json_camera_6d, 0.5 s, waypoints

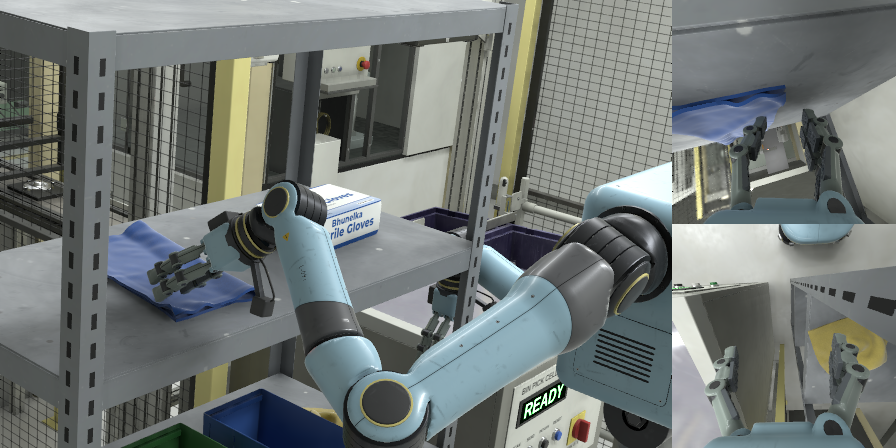R 212 260 2191, -10 95 31, -64 18 -75, 104. L -229 86 1559, -76 44 47, -55 -7 -83, 46. Camera 2004, 10 -95 -31
{"right": {"position": [0.212, 0.260, 2.191], "rotation": [0.766, 0.270, -0.584, -0.636, 0.181, -0.750], "gripper": 0.104}, "left": {"position": [-0.229, 0.086, 1.559], "rotation": [0.334, 0.893, -0.303, -0.553, -0.074, -0.830], "gripper": 0.046}}

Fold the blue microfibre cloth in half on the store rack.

{"right": {"position": [0.212, 0.260, 2.191], "rotation": [0.765, 0.270, -0.584, -0.636, 0.181, -0.750], "gripper": 0.104}, "left": {"position": [-0.217, 0.043, 1.536], "rotation": [0.332, 0.893, -0.304, -0.554, -0.076, -0.829], "gripper": 0.050}}
